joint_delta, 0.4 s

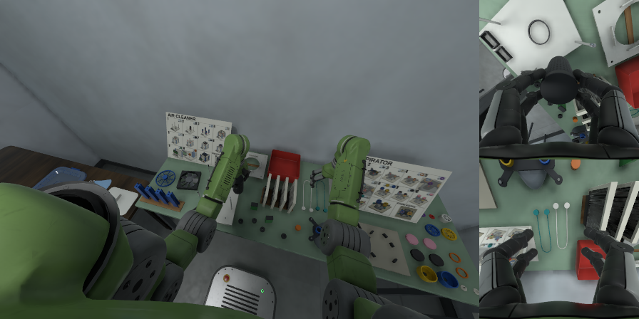R joints 6 14 40 55 125 141 30, 578 -247 210, 0 0 -100, 0 100 0, 78, tips 18 -47 146, 18 47 147, -18 47 147, -18 -47 147. L joints -7 -6 50 68 124 143 -79, 504 143 190, 2 -1 -100, 87 -50 2, 39, tips 19 27 146, 18 -28 146, -18 -27 146, -18 27 146. Torso joints 841. Base. Head 16 52. Camera 106 20 882, 60 17 -79, 27 -96 0

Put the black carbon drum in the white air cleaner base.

R500500500500500499501501i500500500m500500500r500500500 L614463509511519470407485t500486496i500519494m500519494r500481494 B500500500 E499500
